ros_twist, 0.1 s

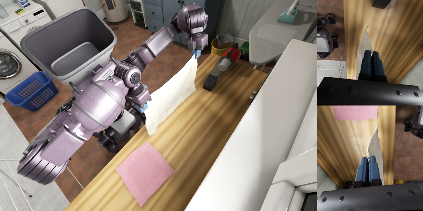R 560 -14 298, 13 -1 -99, -99 0 -13, 3. L 564 381 300, 14 -1 -99, 99 0 14, 3. Camera 879 -204 820, -43 37 -82, 76 64 -11

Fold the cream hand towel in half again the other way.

right_twist: {linear: {x: 0.000, y: 0.000, z: 0.000}, angular: {x: 0.00, y: 0.00, z: 0.00}}
right_gripper: {position: 0.004}
left_twist: {linear: {x: 0.000, y: 0.000, z: 0.000}, angular: {x: 0.00, y: 0.00, z: 0.00}}
left_gripper: {position: 0.003}
